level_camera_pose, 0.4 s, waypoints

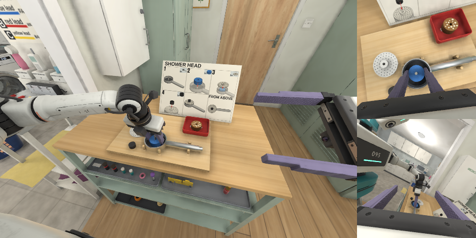R 175 169 186, -97 7 23, 19 -34 92, 128. L -101 417 363, 10 95 30, 95 0 -32, 50. Camera 464, 0 64 77, 100 0 0
R544542296403507523519466592128 L475604341510595530595500468050

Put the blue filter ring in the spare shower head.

L475604341510595530595500468065
